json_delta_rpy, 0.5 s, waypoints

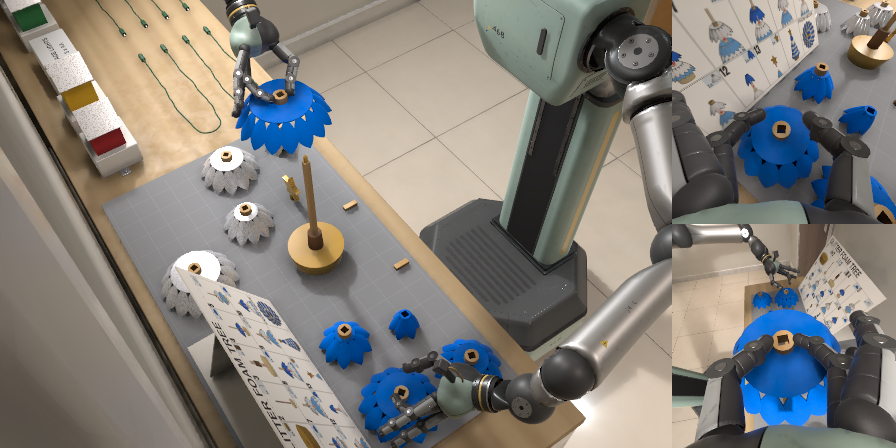R 621 -114 406, 10 86 -50, 99 -11 0, 21, tips 0 -21 144, 23 79 144, 0 18 146, -23 84 143. L 682 376 114, 48 -72 -50, -83 -56 1, 42, tips 0 31 145, 23 -103 129, 0 -29 146, -23 -101 131. Base. Camera 1008 752 1236, -30 -53 -80, -84 54 -5

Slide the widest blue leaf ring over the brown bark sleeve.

{"right": {"position": {"x": 7.6, "y": 87.3, "z": -24.1}, "rotation": {"roll": 0.1, "pitch": -0.1, "yaw": -0.1}, "grip": 0.05, "thumb": {"thumb_x": 0.0, "thumb_y": 15.5, "thumb_z": -5.8}, "index": {"index_x": 0.0, "index_y": -0.3, "index_z": 0.1}, "middle": {"middle_x": 0.0, "middle_y": -23.0, "middle_z": -10.5}, "ring": {"ring_x": 0.0, "ring_y": 5.4, "ring_z": -3.6}}, "left": {"position": {"x": 0.3, "y": 0.5, "z": 0.0}, "thumb": {"thumb_x": 0.0, "thumb_y": 0.4, "thumb_z": 0.0}, "index": {"index_x": 0.0, "index_y": 0.1, "index_z": -0.1}, "middle": {"middle_x": 0.0, "middle_y": -0.1, "middle_z": -0.1}, "ring": {"ring_x": 0.0, "ring_y": -2.6, "ring_z": -2.5}}, "base": {"forward": 0.0, "left": 0.2, "turn_left": 0.0}}
